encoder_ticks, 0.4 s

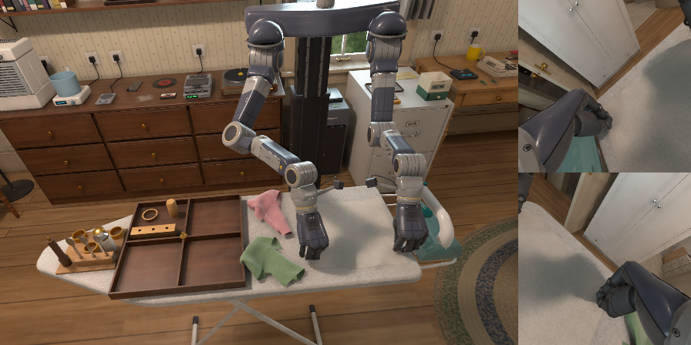R joints 25 53 -64 65 30 -58 26, 652 -133 899, 2 0 -100, 99 14 2, 0, tips 14 35 124, 21 44 123, 4 45 124, -13 47 122, -27 49 109. L joints -8 39 -3 63 0 -65 2, 655 103 899, 2 -1 -100, -99 14 -2, 0, tips 14 -42 126, 21 -50 126, 4 -47 126, -12 -47 122, -27 -49 109. Torso joints 644. Base. Camera 1173 -302 1649, -77 3 -64, 8 100 -5
2335,2646,1314,2791,2389,1386,2344,0,14,35,124,21,44,123,4,45,124,-13,47,122,-27,49,109,1960,2496,2016,2769,2053,1313,2076,0,14,-42,126,21,-50,126,4,-47,126,-12,-47,122,-27,-49,109,644,0,0,2048

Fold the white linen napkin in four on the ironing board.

2338,2647,1315,2799,2389,1381,2344,0,16,45,121,20,45,123,4,48,124,-13,51,122,-27,53,109,1959,2499,2016,2773,2053,1308,2077,0,15,-43,125,21,-50,125,4,-50,126,-12,-51,122,-27,-53,109,644,0,0,2048
